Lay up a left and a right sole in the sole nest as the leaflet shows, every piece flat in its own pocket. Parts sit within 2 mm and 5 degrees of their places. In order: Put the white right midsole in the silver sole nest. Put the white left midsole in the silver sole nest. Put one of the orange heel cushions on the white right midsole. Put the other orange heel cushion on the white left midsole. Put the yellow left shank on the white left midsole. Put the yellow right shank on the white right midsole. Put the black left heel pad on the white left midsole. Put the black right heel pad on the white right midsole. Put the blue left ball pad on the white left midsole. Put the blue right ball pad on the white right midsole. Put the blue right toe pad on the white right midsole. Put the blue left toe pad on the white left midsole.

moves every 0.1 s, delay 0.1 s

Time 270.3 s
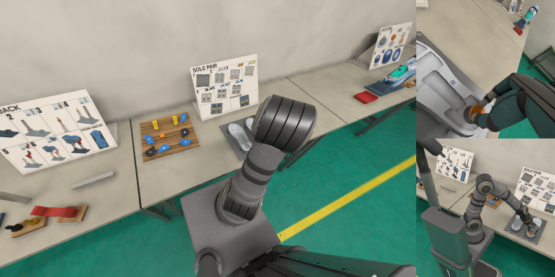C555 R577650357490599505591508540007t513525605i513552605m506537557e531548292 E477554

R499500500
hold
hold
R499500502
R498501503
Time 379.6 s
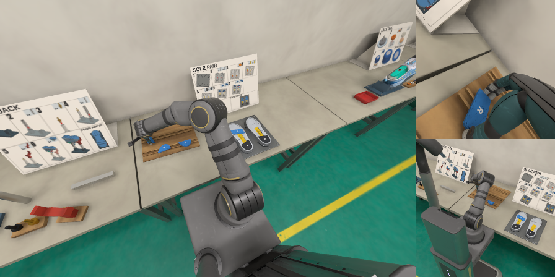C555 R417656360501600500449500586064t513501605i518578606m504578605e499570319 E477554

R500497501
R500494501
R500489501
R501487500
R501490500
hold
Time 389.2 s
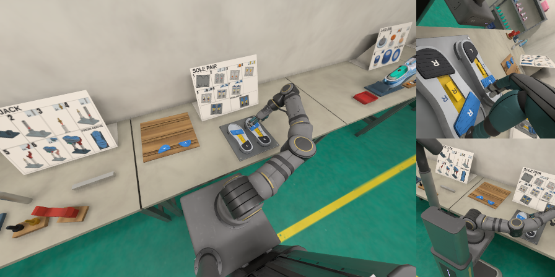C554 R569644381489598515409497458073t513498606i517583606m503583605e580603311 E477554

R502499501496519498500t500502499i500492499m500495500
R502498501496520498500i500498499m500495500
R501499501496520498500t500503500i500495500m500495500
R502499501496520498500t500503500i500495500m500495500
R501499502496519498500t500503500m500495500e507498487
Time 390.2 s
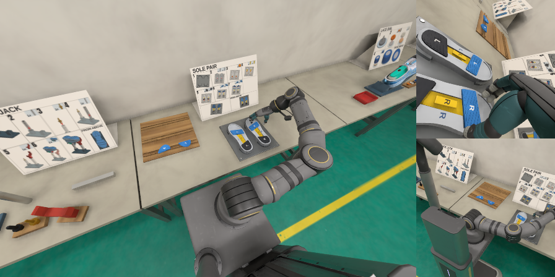C554 R571644381502600506402501518052t513506605i517571605m504571605e586600300 E477554

R501499503497519497500t500501500i501500500m500499500
R501500502496519497500i500499500
R501500503496519497500t500501500i500501500m500501500
R501499503496520497500i500501500
R501499503497520498500e500491492
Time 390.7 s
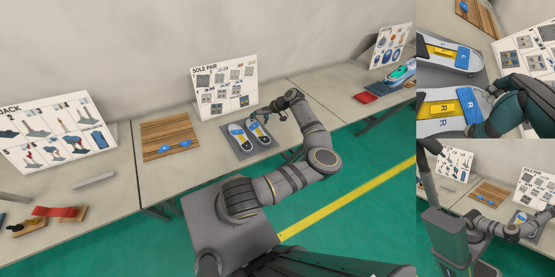C554 R572643382507600499412507546050t513507605i518570605m504570605e587595296 E477554

R500499502497520498500
R501500502497520498500
R500499502498520498500
R500501502498519499500
R500505501499515500500
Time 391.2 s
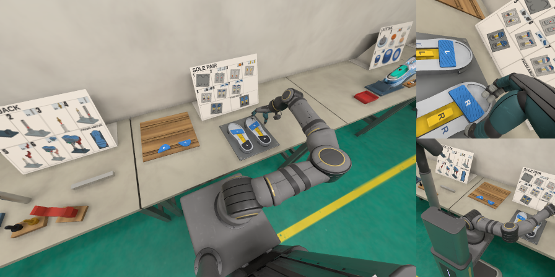C555 R570645382509599492431512571050t513508605i518570605m504571605e583592292 E477554

R499510501500511500500
R499508500500506500500
R499504500
hold
hold
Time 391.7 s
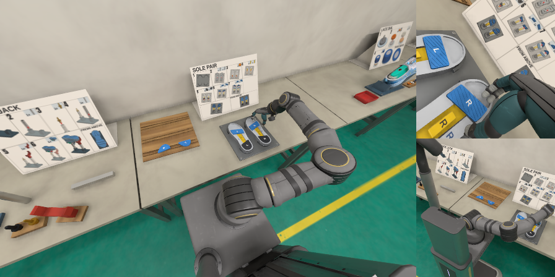C555 R570648382508599490441512580050t513508605i518570605m504571605e583591291 E477554

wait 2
R500501501
R500504501
R500506501e502506500
R500507501
R500505501
R501503500
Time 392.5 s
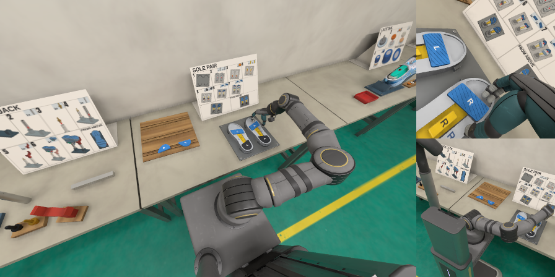C555 R570650382507599490441512580050t513508605i518570605m504571605e584593291 E477554

R501501498
R502501497
R502500497
R502500498
hold
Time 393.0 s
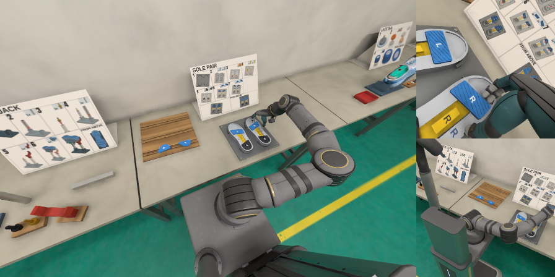C555 R571651381508599490441512580050t513508605i518570605m504571605e584593290 E477554

R500500499
R499500500
hold
hold
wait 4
R494491502501500500500
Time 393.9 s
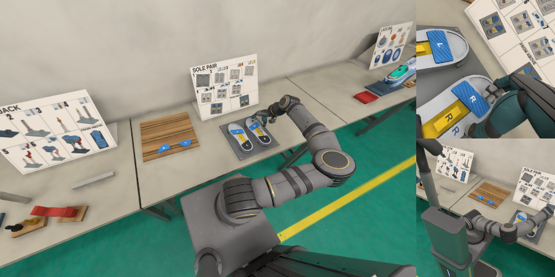C555 R571651381508599490441512580051t513508605i518571605m504571605e584593290 E477554

R486483502
R471479499502500501500
R458484495503500502500
R448490492503501502500e496485491
R444495490502501502500
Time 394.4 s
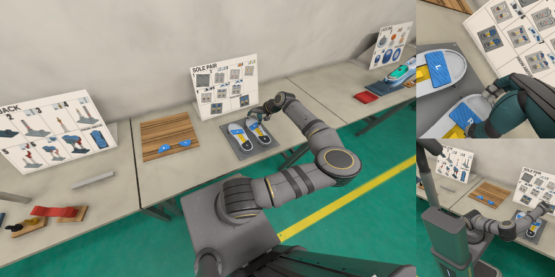C555 R558645380506600494441509580051t513508605i518571605m504571605e583587287 E477554

R442498490502501502500
R443499489501501501500
R443500488501502501500
R444499488501502501500e485476506
R444499488501502501500
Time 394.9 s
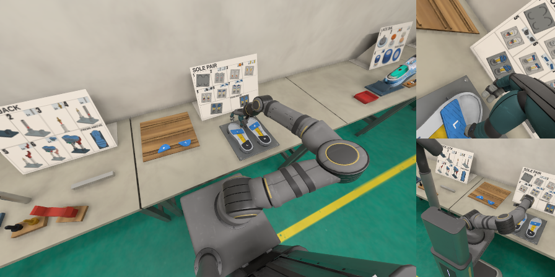C555 R533644375505600495443507582050t513508605i518571605m504571605e577576288 E477554

R445499488501502501500
R446500488501502501500
R447501487500503501500
R447501486500503501500e466472511
R446501484501502501500
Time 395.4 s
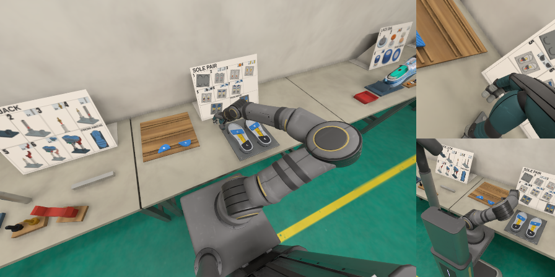C555 R509644370504600496446505584050t513508605i518571605m504571605e565564293 E477554

R445501483501502501500
R445500483501502501500
R445500483501503501500
R446500483501503501500
R447501482501503501500
